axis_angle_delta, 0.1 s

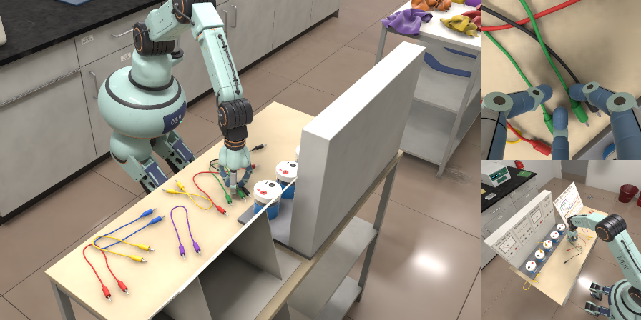R 466 -316 20, 0 0 -100, 100 -9 0, 23, tips 0 -19 147, 17 9 146, -17 9 147. Base. Camera 1004 -1303 984, -37 70 -61, 88 48 2

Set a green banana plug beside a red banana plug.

position: 0.0 0.0 -0.3; gripper: 2.3; thumb: 0.0 -0.1 0.0; index: 0.0 0.0 0.0; middle: 0.0 0.0 0.0
base: 0.0 0.0 0.0
